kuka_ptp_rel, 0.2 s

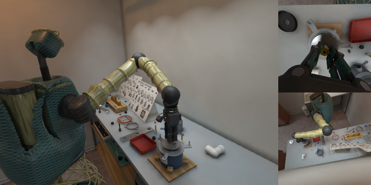R joints 113 10 -93 129 73 -75 91, 216 -688 173, 0 0 -100, 75 66 0, 24. Torso joints 530. Base. Camera -473 -921 667, 82 48 -32, 49 -87 -7

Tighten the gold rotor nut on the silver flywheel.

PTP_REL {A1 -2.03, A2 0.20, A3 -0.76, A4 -0.02, A5 0.99, A6 -2.12, A7 17.02}
GRIP(38.6)
